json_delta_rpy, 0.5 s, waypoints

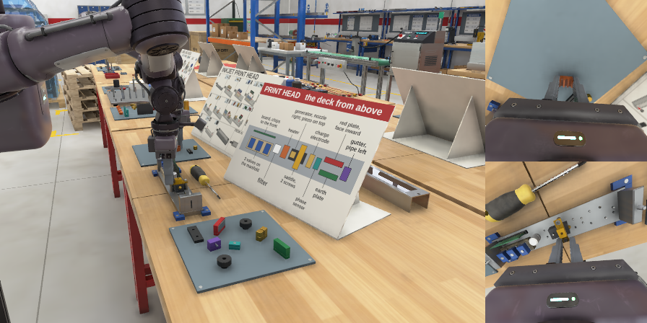R 399 -63 949, 0 0 -100, -27 -96 0, 13. L 491 281 924, 0 0 -100, 85 53 0, 25. Base. Camera 230 -995 1329, 35 87 -34, 93 -37 0

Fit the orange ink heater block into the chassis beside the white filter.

{"right": {"position": {"x": 1.5, "y": -1.1, "z": 15.4}, "grip": 0.47}, "left": {"position": {"x": -0.5, "y": -5.5, "z": 14.8}, "rotation": {"roll": 0.4, "pitch": -0.1, "yaw": -0.5}, "grip": 0.00}, "base": {"forward": -0.1, "left": 0.2, "turn_left": 0.0}}
